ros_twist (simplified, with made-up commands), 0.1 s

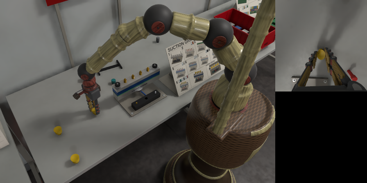R 545 448 39, 0 -1 -100, 100 -3 0, 28. Base. Camera -195 831 1018, 50 -48 -72, -70 -72 -1

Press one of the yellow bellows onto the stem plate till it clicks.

twist: {linear: {x: -0.001, y: -0.020, z: 0.103}, angular: {x: 0.00, y: 0.00, z: 0.00}}
gripper: {position: 0.024}
cmd_vel: {linear: {x: 0.000, y: 0.000}, angular: {z: 0.00}}
